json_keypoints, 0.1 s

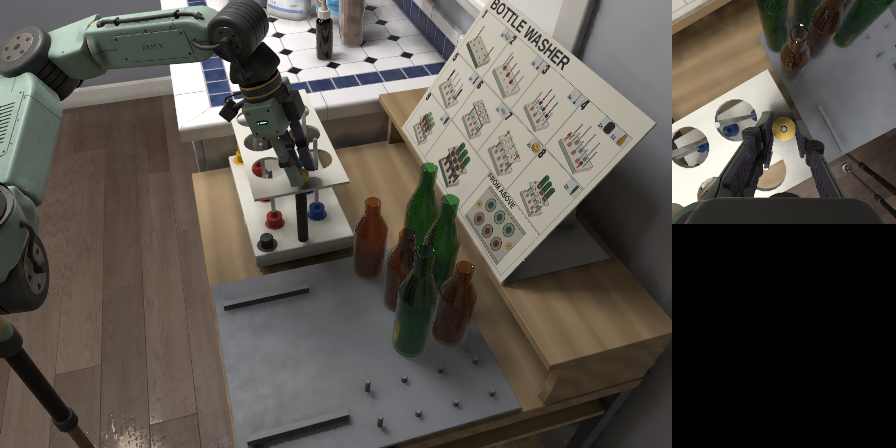R 663 141 1002, 27 -14 -95, -48 -88 -1, 27. Base. Camera 526 -565 1582, 20 68 -70, 96 -27 1
{"arm": {"points": [631.3, 158.0, 1116.4, 674.8, 162.2, 1002.2, 652.0, 120.7, 1001.8]}, "base": [0.0, 0.0, 0.000]}

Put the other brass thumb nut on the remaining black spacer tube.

{"arm": {"points": [629.9, 159.3, 1113.8, 671.0, 161.1, 999.0, 650.1, 123.4, 999.0]}, "base": [-0.1, 0.0, 0.000]}
